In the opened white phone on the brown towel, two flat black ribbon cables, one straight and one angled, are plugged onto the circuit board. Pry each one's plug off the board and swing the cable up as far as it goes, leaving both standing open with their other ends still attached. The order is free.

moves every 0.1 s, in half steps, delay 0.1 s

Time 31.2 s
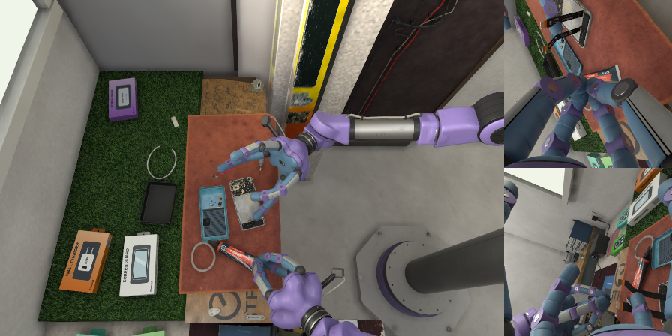C565 R502679321425495434523591467195t500390679i609500679m500610679r470500679 L512701280451557566581558510000t500507679i510499680m500491679r490499680

R498500501
R497500508
R498498510
R498498510
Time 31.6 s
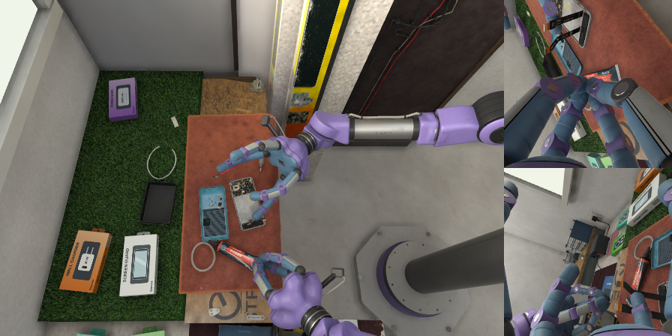C565 R502679322425495434523591467195t500390679i609500679m500610679r470500679 L512701280451557566581558510000t500507679i510499680m500491679r490499680

hold
hold
hold
R499500507
R496500515
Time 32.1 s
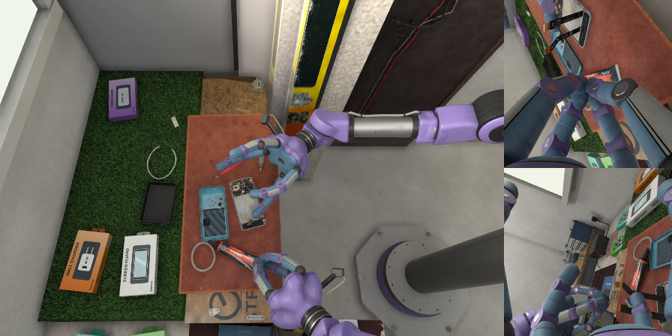C565 R502679323425495434523591467195t500390679i609500679m500610679r470500679 L512701280451557566581558510000t500507679i510499680m500491679r490499680

R494500520
R494502520
R496504515
hold
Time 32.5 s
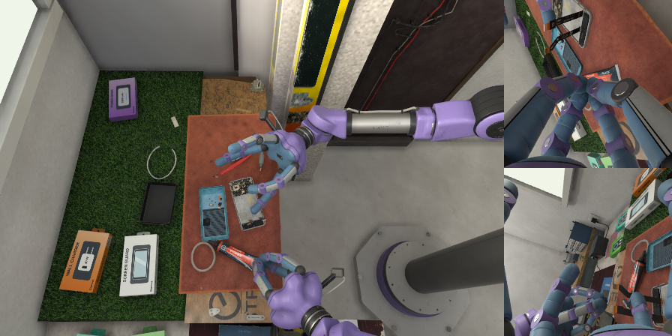C565 R501679326425495434523591466195t500390679i609500679m500610679r470500679 L512701280451557566581558510000t500507679i510499680m500491679r490499680

hold
hold
hold
R507496512t500507500i489500500m500488500r472500504 L503476497t500471479i459501466m500540467r542501466
R516492526t500499500i501500500m500499500r420500500 L504450494t500498498i486501490m500513491r515501490
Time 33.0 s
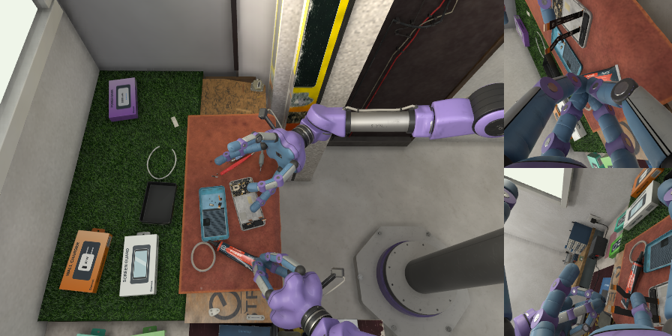C565 R501679327425495434523591466195t500391679i609500679m500610679r470500679 L512701280451557566581558510000t500507679i510499680m500491679r490499680

R526482539t500498500i503500500m500503500r426500500 L509430490t500546510i541501508m500457509r459501508
R528470544r449500494 L510424487t500593503i589500503m500410503r413501503
R527458543t500498500i501500500m500502500 L512426484t500588500i595499499m500403499r406500499
R522452534 L512436482t500557490
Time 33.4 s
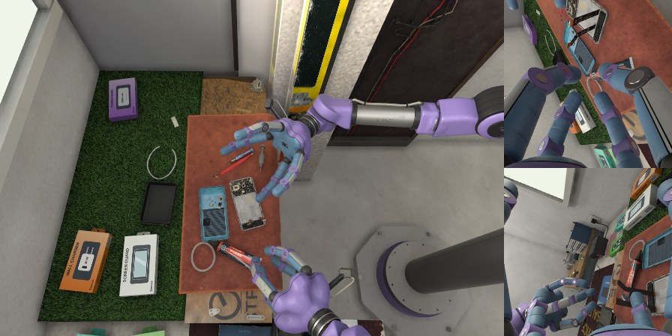C565 R505676334425495434523591467195t500390679i610500679m500610679r395500681 L514688278451557566581558510076t500552689i544500688m500456688r457500688

R516454526t500501500 L512452484t500522493r470500492
R510460518 L511466486i509500496r489500496
R505470511t500501500 L509478490
R502482505 L505488491t500501499
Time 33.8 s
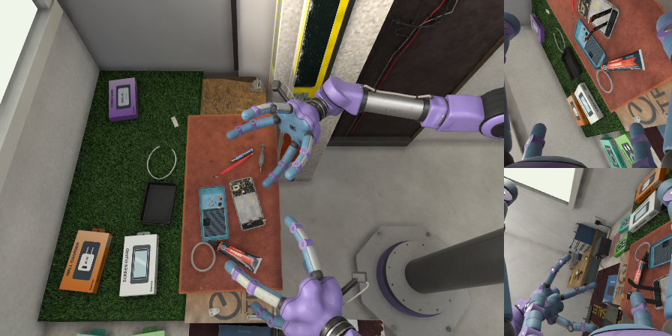C565 R509666340425495434523591467195t500390679i609500679m500610679r390500679 L516677275451557565581558510195t500609680i608500680m500391679r392500680

R502492504 L503494497
hold
hold
hold
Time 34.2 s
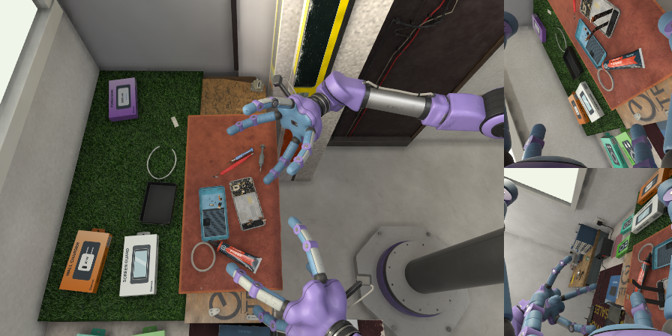C565 R509664341425495434523591467195t500390679i609500679m500610679r390500679 L517676274451557566581558510195t500610679i609500679m500391679r390500679

hold
hold
hold
hold
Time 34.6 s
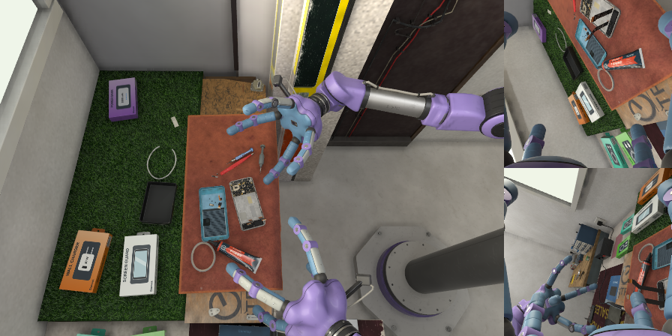C565 R509664341425495434523591467195t500390679i609500679m500610679r390500679 L517676274451557566581558510195t500610679i609500679m500391679r390500679

hold
hold
hold
hold
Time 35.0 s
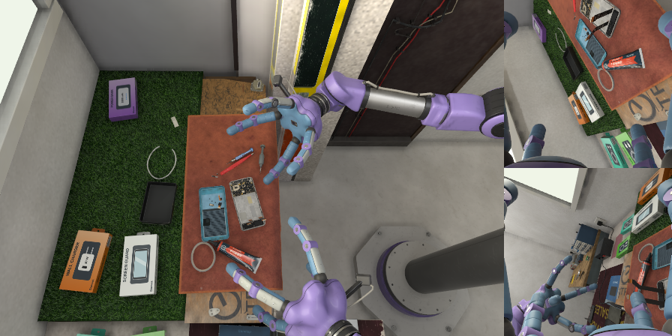C565 R509664341425495434523591467195t500390679i609500679m500610679r390500679 L517676274451557566581558510195t500610679i609500679m500391679r390500679

done
